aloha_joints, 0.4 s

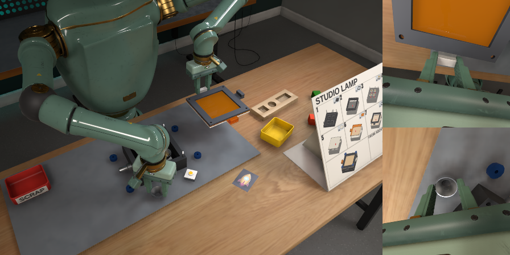R joints 104 26 -110 73 -107 88 -104, 599 -179 34, 0 0 -100, -83 -55 0, 39. L joints 131 43 -122 130 123 -81 92, 392 177 113, 0 0 -100, -17 -99 0, 31. Torso joints 255. Base. Camera 1107 -466 828, -56 46 -69, 64 77 -1
[2.287, 0.753, -2.128, 2.266, 2.154, -1.414, 1.607, 0.29, 1.823, 0.456, -1.914, 1.268, -1.869, 1.529, -1.821, 0.36, 0.255, 0.000, 0.000, 0.000]

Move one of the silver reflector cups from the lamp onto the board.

[2.291, 0.757, -2.127, 2.274, 2.145, -1.412, 1.614, 0.19, 1.822, 0.458, -1.915, 1.274, -1.870, 1.526, -1.816, 0.49, 0.255, 0.000, 0.000, 0.000]
